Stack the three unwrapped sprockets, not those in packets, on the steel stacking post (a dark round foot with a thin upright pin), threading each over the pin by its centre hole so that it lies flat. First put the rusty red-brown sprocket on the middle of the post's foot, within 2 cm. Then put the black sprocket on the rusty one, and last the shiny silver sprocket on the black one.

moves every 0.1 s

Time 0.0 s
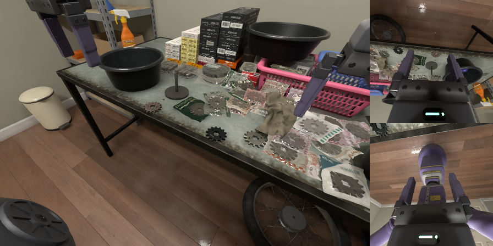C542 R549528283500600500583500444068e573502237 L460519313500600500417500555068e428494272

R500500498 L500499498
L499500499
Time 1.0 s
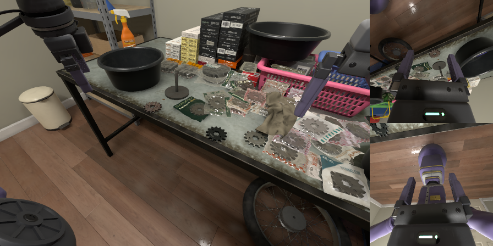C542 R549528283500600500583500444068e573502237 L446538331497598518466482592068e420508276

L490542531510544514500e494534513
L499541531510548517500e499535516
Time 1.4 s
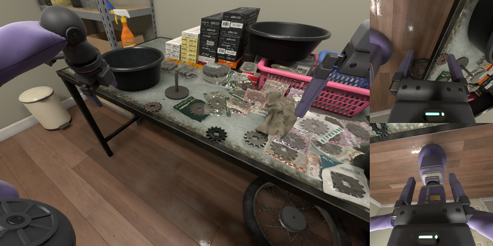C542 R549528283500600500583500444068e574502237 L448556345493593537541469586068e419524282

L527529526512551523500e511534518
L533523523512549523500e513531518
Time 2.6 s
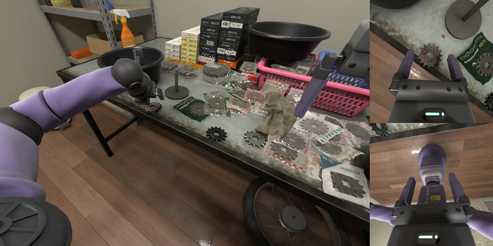C542 R549528283500600500583500444068e573502237 L474567359503574567600500496068e428541293

L500503498
L500514497500501500500
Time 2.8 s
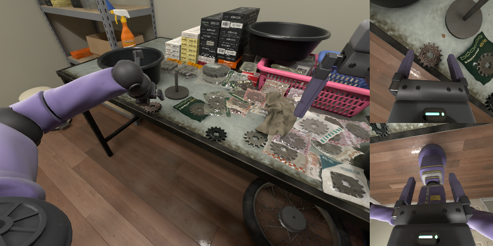C542 R549528283500600500583500444068e573502237 L474569358503574567600500495068e428541293

L500520496
L500517497
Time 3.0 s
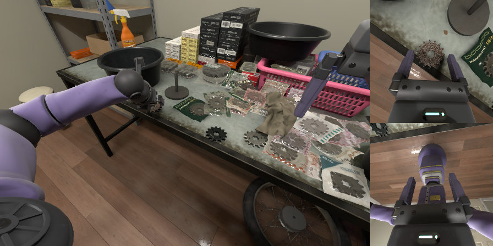C542 R549528283500600500583500444068e573502237 L474573358504574567600500495068e427542292

L500512498
L500507498
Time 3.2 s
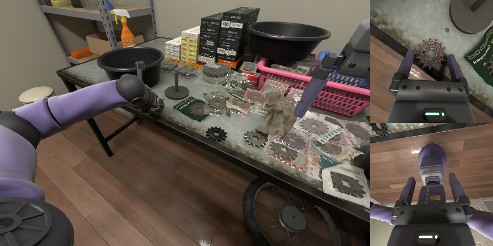C542 R549528283500600500583500444068e573502237 L474575358504574567600500495068e427542292

L500503498
hold
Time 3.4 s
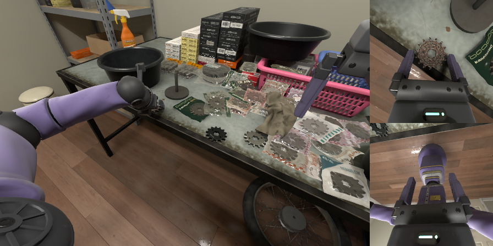C542 R549528283500600500583500444068e573502237 L474576358504574567600500495068e427543292

hold
L500499499501500500460
L500499499501500500460
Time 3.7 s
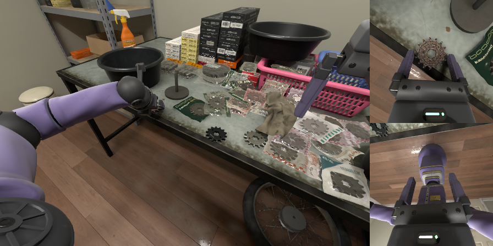C542 R549528283500600500583500444068e573502237 L474576358504574567600500495068e427543292

L500499498500500500460
L500499498500500500490
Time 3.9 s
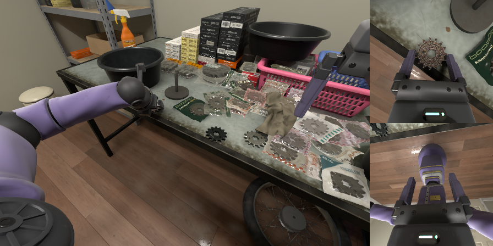C542 R549528283500600500583500444068e573502237 L474576358504574567600500495064e427543292

L500499498500500500490
L500499499500500500490
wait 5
L500498498
L500498497
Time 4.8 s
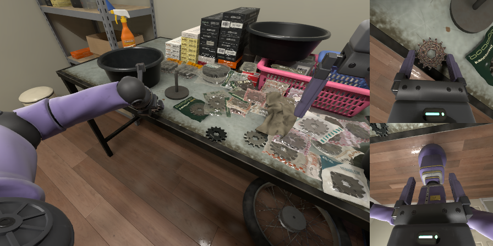C542 R549528283500600500583500444068e573502237 L474576358504574567600500495064e427543292

hold
R500499498 L500498498
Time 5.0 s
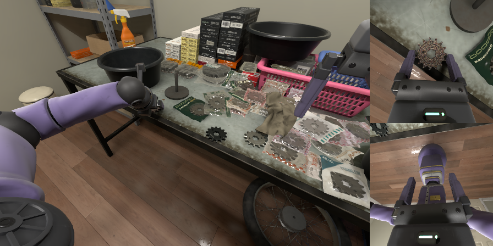C542 R549528283500600500583500444068e573502237 L474576358504574567600500495064e427542292

hold
hold
L500485498
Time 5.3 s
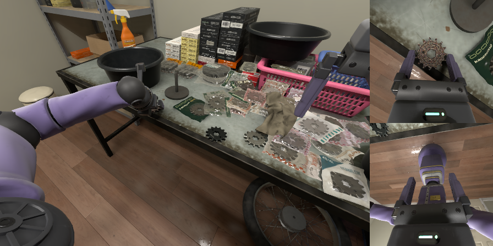C542 R549528283500600500583500444068e573502237 L474576358504574567600500495064e427542292

L501471500
L506462506500501500500
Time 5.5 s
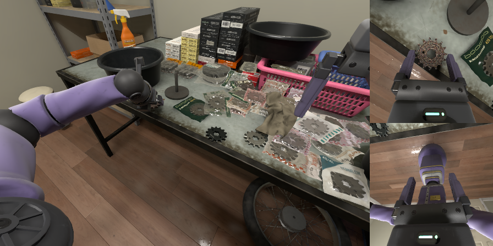C542 R549528283500600500583500444068e573502237 L474570358504574567600500495064e428541292

L513457514
L520460524501502500500
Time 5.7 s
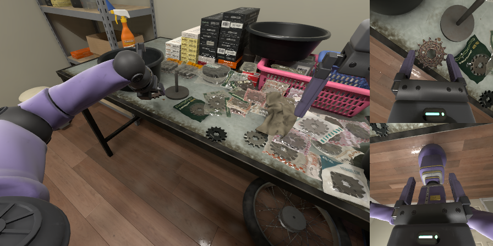C542 R549528283500600500583500444068e573502237 L477561361504575566600500494064e433542296

L526468531501503500500
L530477535501503500500
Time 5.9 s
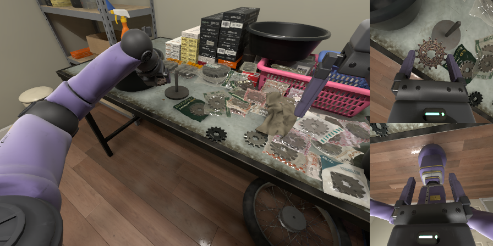C542 R549528283500600500583500444068e573502237 L481555366506575566600500492064e443543302

L531485535502503500500
L526492529502503500500
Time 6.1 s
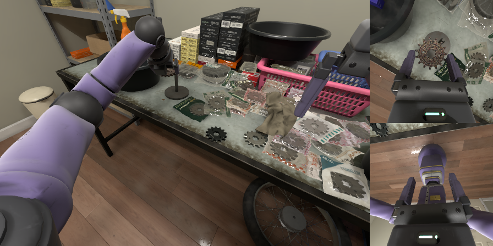C542 R549528283500600500583500444068e573502237 L489551377508575566599500489064e454540306

L519496521502502500500
L510498510
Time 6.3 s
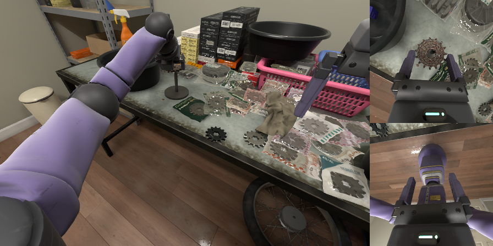C542 R549528283500600500583500444068e573502237 L494550382509575566599499487064e461537307

hold
hold
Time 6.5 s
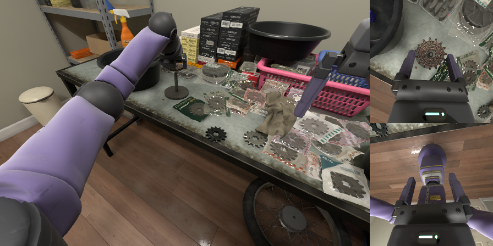C542 R549528283500600500583500444068e573502237 L494550383509574567599500487064e462537307

L499499498500500500500
hold
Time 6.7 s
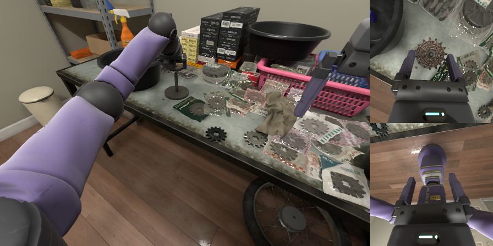C542 R549528283500600500583500444068e573502237 L494550383509574566599500487064e462537307

L501502498
L501507497
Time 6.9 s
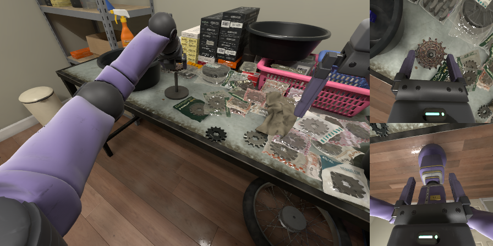C542 R549528283500600500583500444068e573502237 L495551383509574566599500487064e462537307

L501512497
L500516497
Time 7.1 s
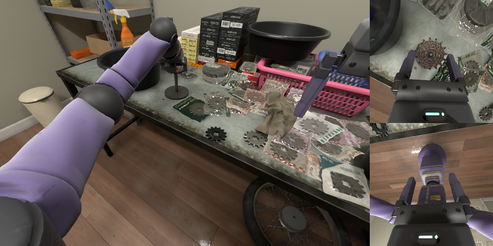C542 R549528283500600500583500444068e573502237 L495554383509574566599500487064e462539307

L500521497
L500527497
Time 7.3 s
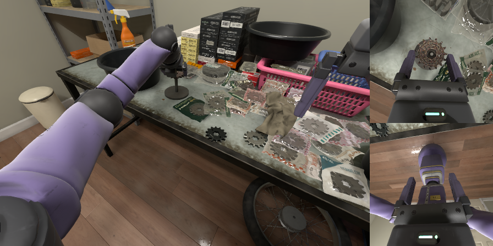C542 R549528283500600500583500444068e573502237 L495558383509574566599500487064e460541307

L500530498
L499529498
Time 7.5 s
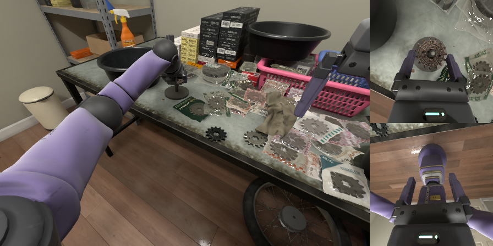C542 R549528283500600500583500444068e573502237 L495566383509574566599500487064e460545306

L499523497
L500515497
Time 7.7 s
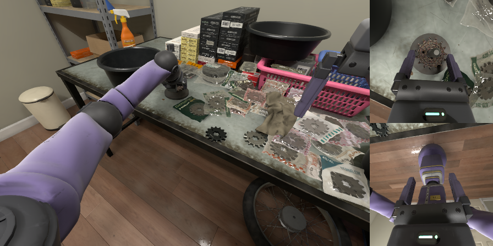C542 R549528283500600500583500444068e573502237 L495571383509574566599500487064e459547305

L500508497
L500504497
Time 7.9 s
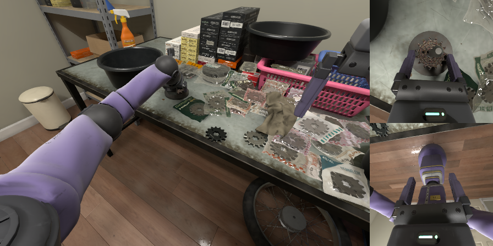C542 R549528283500600500583500444068e573502237 L495574383509574566599500487064e459548305

L500501498500500500514
hold
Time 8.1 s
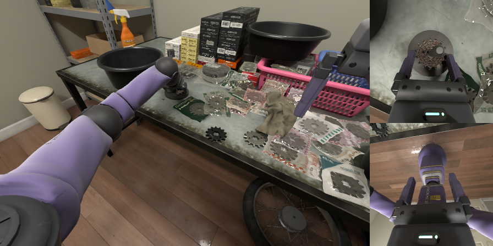C542 R549528283500600500583500444068e573502237 L495574383509574566599500487064e459549305

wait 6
L500499497
hold
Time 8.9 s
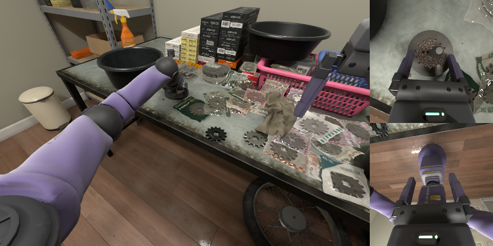C542 R549528283500600500583500444068e573502237 L495574382509574566599500487068e459549305

hold
L499489492
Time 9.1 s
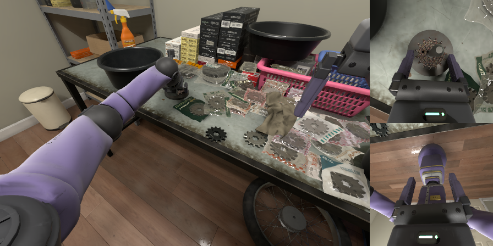C542 R549528283500600500583500444068e573502237 L495574382509574566599500487068e459549305

L499479484
L501476474500501500500
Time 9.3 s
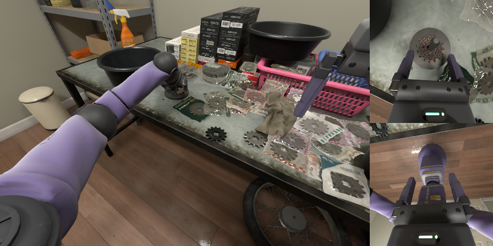C542 R549528283500600500583500444068e573502237 L495569378509574566599500487068e456548304

L506478465500503500500
L515486461500509500500
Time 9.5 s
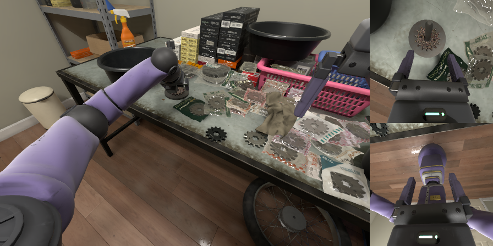C542 R549528283500600500583500444068e573502237 L497564370512574566599500483068e452548304

L523494460500515500500
L528497458499517500500
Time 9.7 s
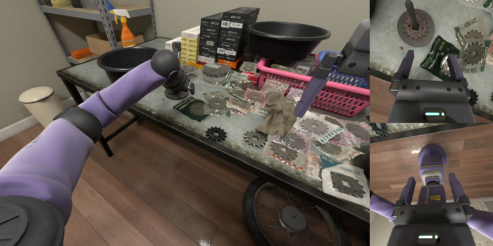C542 R549528283500600500583500444068e573502237 L502564361519574565596500471068e449549303

L530498456499517500500
L531499455500518500500
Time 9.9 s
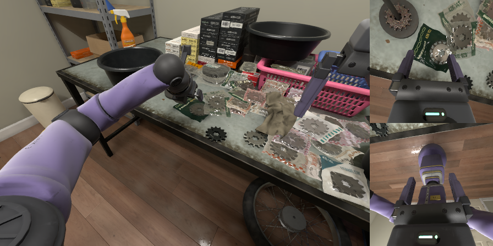C542 R549528283500600500583500444068e573502237 L509563352527574562591500459068e448549302

L532499455500518500500
L531498456499518500500
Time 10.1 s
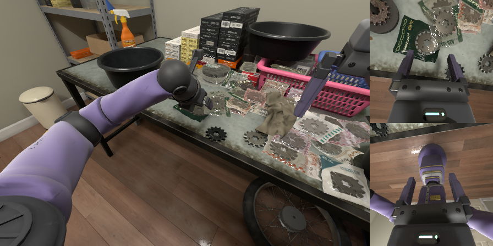C542 R549528283500600500583500444068e573502237 L516563342535574558585501447068e448550302

L529499458499517500500
L524502464499516500500
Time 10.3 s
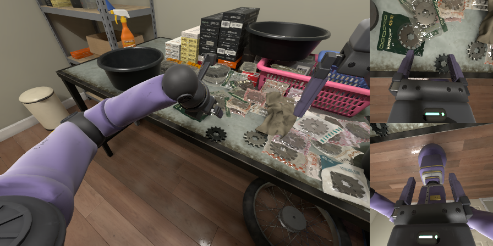C542 R549528283500600500583500444068e573502237 L521563334542574553578501437068e450551302

L519505472499513500500
L514511479500508500500
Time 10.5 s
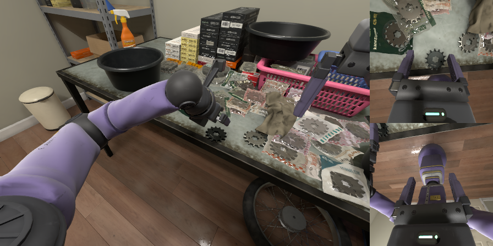C542 R549528283500600500583500444068e573502237 L525565329546574549572500431068e452552302

L510516485500503500500
L505511492
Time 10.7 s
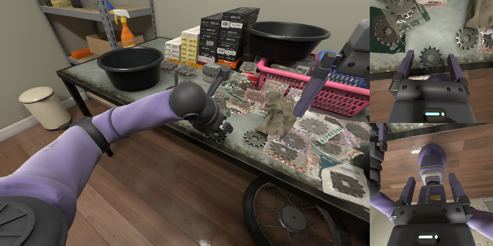C542 R549528283500600500583500444068e573502237 L527569326547574548571500430068e453554302

hold
hold
hold
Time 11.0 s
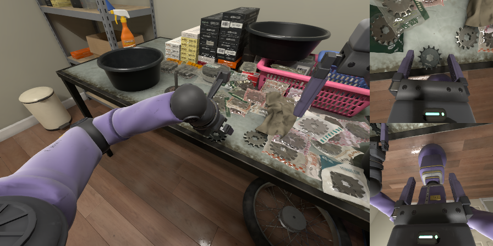C542 R549528283500600500583500444068e573502237 L527569326547574548571500430068e453555302

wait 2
L500499500
hold
